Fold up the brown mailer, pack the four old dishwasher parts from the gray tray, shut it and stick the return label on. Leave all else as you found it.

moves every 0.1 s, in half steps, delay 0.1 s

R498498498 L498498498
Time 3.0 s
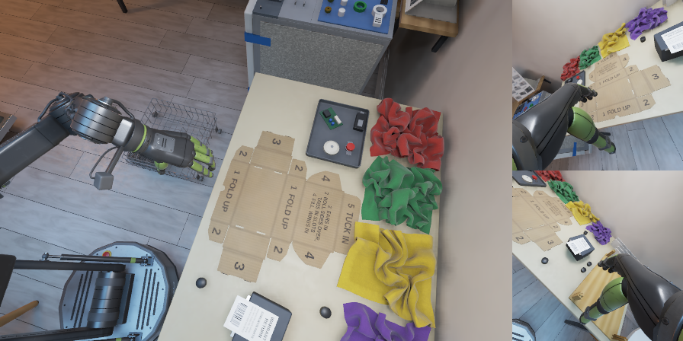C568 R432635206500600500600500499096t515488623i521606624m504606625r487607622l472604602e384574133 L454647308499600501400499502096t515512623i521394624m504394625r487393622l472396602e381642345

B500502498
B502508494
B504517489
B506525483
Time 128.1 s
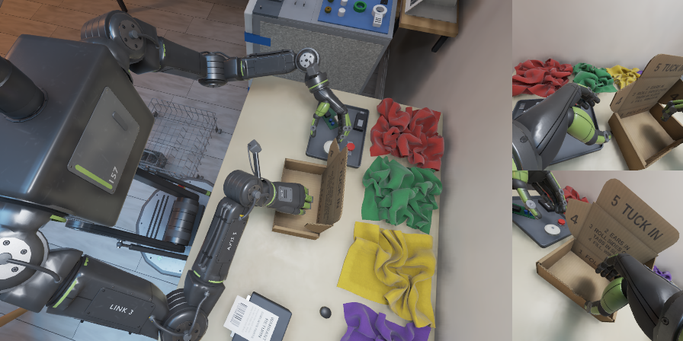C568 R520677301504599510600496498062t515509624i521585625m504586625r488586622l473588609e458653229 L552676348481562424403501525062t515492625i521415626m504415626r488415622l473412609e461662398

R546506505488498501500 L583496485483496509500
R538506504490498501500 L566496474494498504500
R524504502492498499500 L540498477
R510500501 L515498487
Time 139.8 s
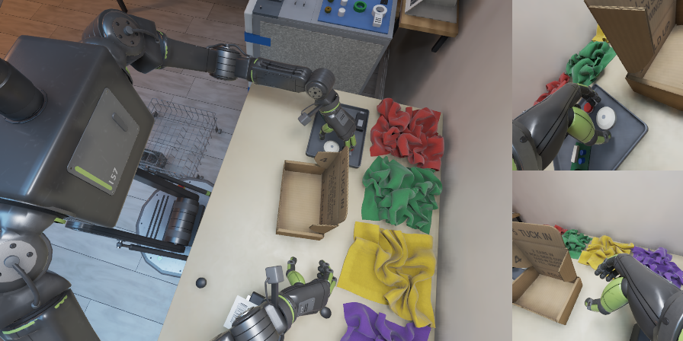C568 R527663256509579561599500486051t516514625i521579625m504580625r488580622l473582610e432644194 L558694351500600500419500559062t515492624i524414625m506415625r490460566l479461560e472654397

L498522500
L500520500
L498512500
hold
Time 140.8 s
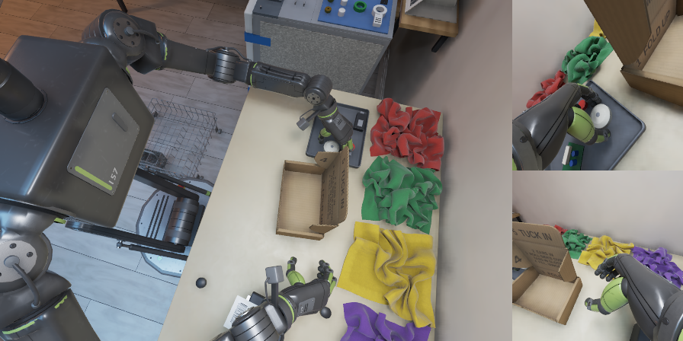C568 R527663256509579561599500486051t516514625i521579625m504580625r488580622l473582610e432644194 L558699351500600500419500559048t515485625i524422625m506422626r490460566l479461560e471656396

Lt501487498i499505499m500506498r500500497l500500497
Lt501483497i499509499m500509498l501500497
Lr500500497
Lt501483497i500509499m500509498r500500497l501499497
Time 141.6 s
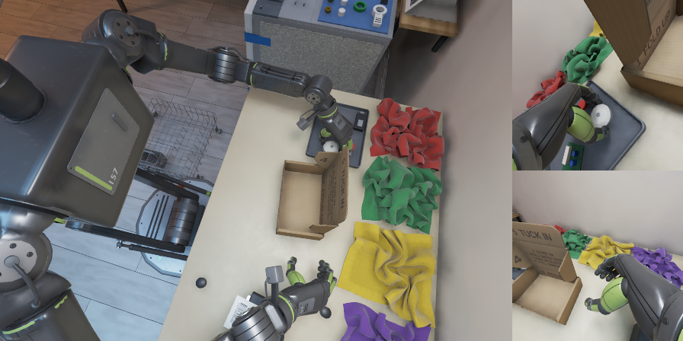C568 R527663256509579561599500486051t516514625i521579625m504580625r488580622l473582610e432644194 L558699351500600500419500559045t515483624i524423625m506422625r490460560l479460554e471656396

L498476502
L498462500r499499498l500499499
L498456500
L498460502
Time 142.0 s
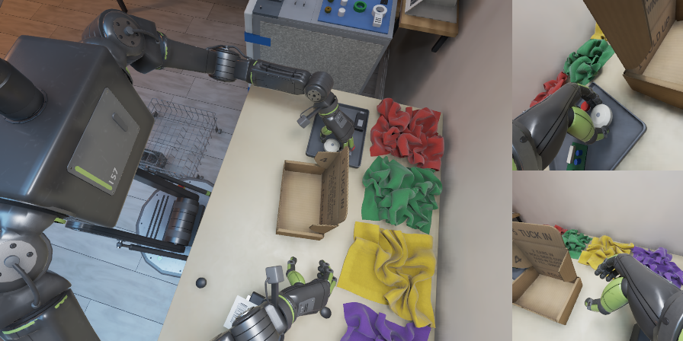C568 R527663256509579561599500486051t516514625i521579625m504580625r488580622l473582610e432644194 L558695351500600500419500559045t515483624i524423625m506422625r490460558l479460552e471655397

L498470502r500498499l500499499
L498484500
L498492500
hold
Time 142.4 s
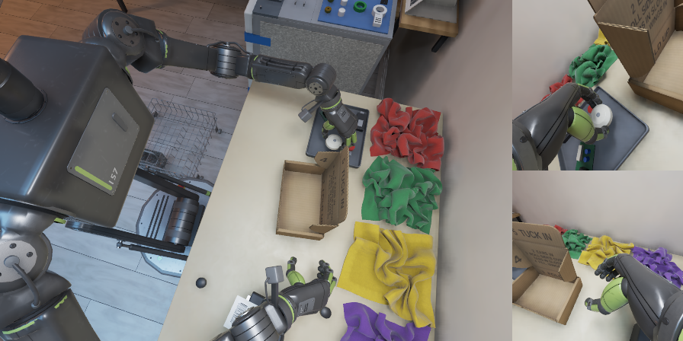C568 R527663256509579561599500486051t516514625i521579625m504580625r488580622l473582610e432644194 L558689351500600500419500559045t515483624i524423625m506422625r490458556l478459551e473653398

L498498500
L498494500
L496472500
L488450499500504500500
L452450497500516500500
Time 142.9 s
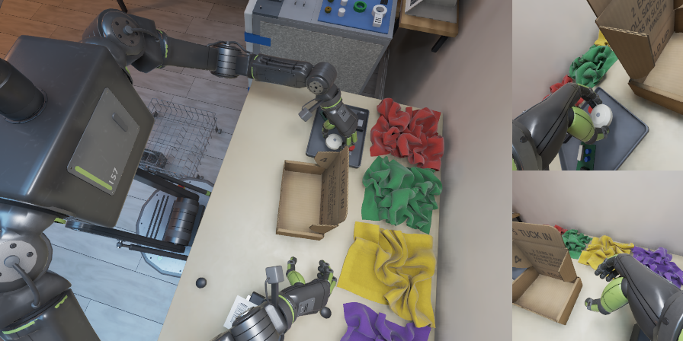C568 R527663256509579561599500486051t516514625i521579625m504580625r488580622l473582610e432644194 L558687351500600500419500559045t515483624i524423625m506422625r490458556l478458551e473653399

L414464492500530500500
L392480491500536500500
L386490491500538500500
L385496486500540502500
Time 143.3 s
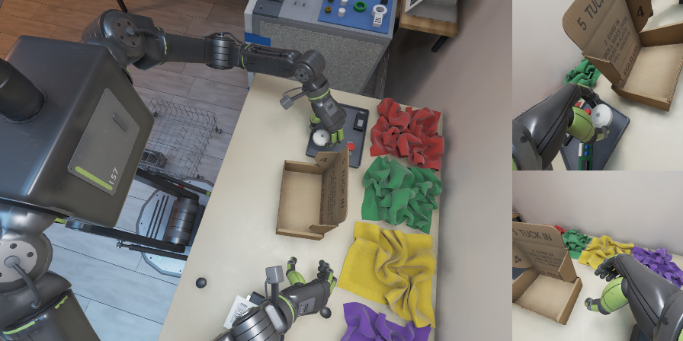C568 R527663256509579561599500486051t516514625i521579625m504580625r488580622l473582610e432644194 L543678350501600500431501573045t515483624i524423625m506422625r490458556l478458551e467652407

L391496477500540502500e462504528
L413496448500534502500
L439498420500526502500
L463498399500520502500
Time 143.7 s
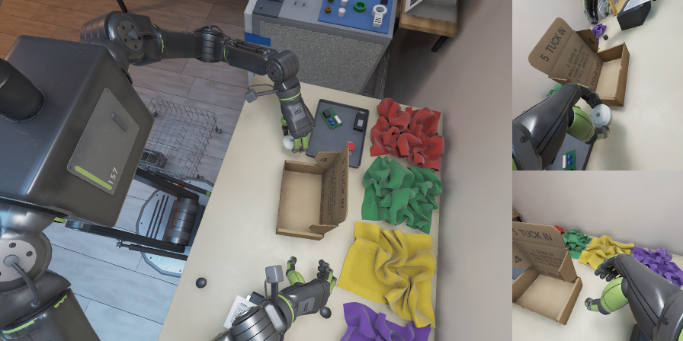C568 R527663256509579561599500486051t516514625i521579625m504580625r488580622l473582610e432644195 L521678344501600500454500589045t515483624i524423625m506422625r490458556l478458551e459653413

L475498392500516500500
L481496389500514500500
L481496391500514500500
L485498391500514500500
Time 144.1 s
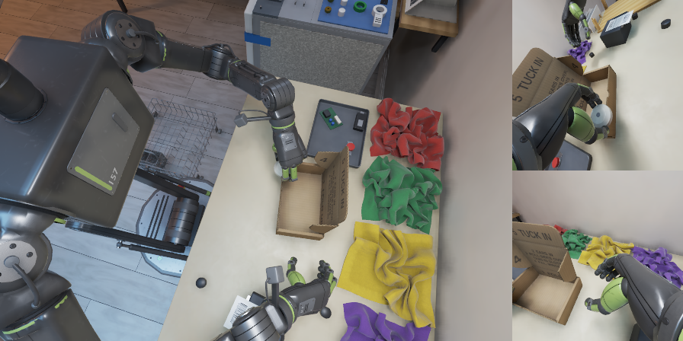C568 R527663256509579561599500486051t516514625i521579625m504580625r488580622l473582610e433644195 L515678321500600500466500594045t515483624i524423625m506422625r490458556l478458551e467657399

L495504395500512500500
L524520415498508500500
R498498502 L548544443498504498500
L540574473
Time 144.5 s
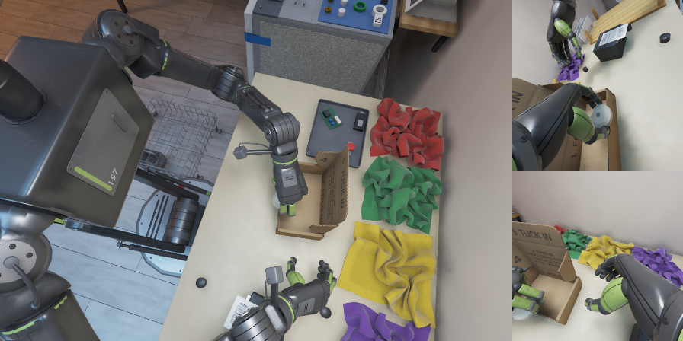C568 R527663256509579561599500486051t516514625i521579625m504580625r488580622l473582610e432644195 L516680298499600500474499597045t515483624i524423625m506422625r490458556l478458551e475659381

L518590493
L504570504
L498536504
L498516504
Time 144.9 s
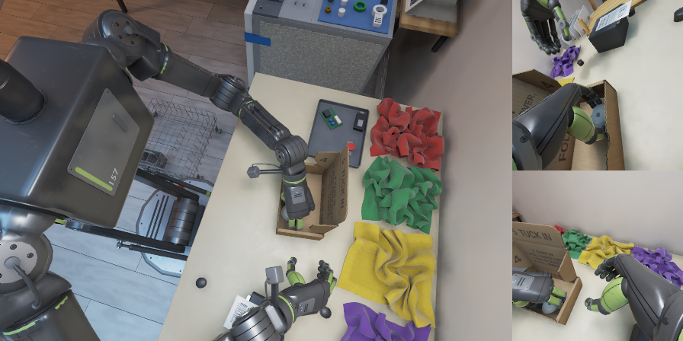C568 R527663256509579561599500486051t516514625i521579625m504580625r488580622l473582610e432644194 L521696294500600500475500597045t515483624i524423625m506422625r490458556l478458551e473662377

L500512502
L500508502
hold
hold
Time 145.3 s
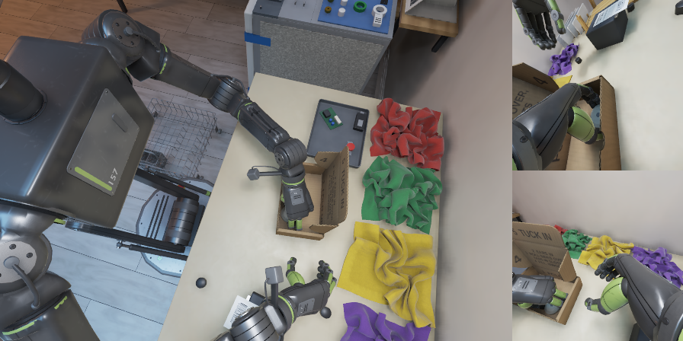C568 R527663256509579561599500486051t516514625i521579625m504580625r488580622l473582610e432644194 L521699295500600500475500597045t515483624i524423625m506422625r490458556l478458551e472663377

hold
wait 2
L500496504
hold
hold
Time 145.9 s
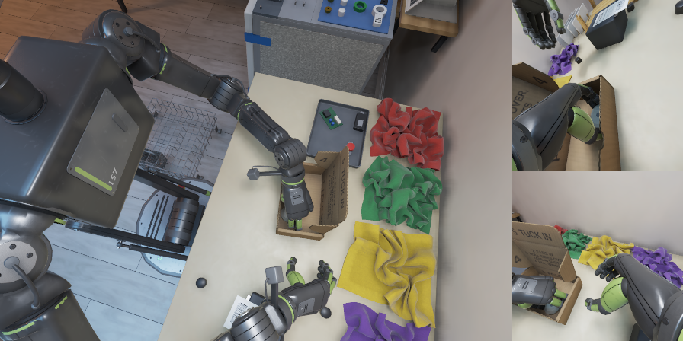C568 R527663256509579561599500486051t516514625i521579625m504580625r488580622l473582610e432644194 L521699295500600500475500597045t515483624i524423625m506422625r490458556l478458551e472663377

hold
Lt500492499i499504500m500504500
Lt500499500i500501500m500501500
Lt500502500i500498500m500498500
Lt500504500i500496500m500496500
Lt500504500i500496500m500496500
